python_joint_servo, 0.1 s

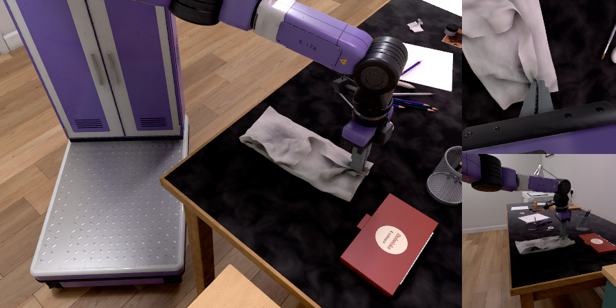R joints 76 -70 -97 45 -68 -75 14, 409 693 777, 2 11 -99, -70 71 6, 2. Torso joints 408. Camera 920 382 1436, -64 4 -77, 5 100 1
arm.servo_j([1.330, -1.224, -1.701, 0.782, -1.194, -1.304, 0.244])
arm.gripper.move(0.002)
torso.move(0.408)

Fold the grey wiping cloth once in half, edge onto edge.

arm.servo_j([1.325, -1.222, -1.699, 0.796, -1.192, -1.307, 0.234])
arm.gripper.move(0.042)
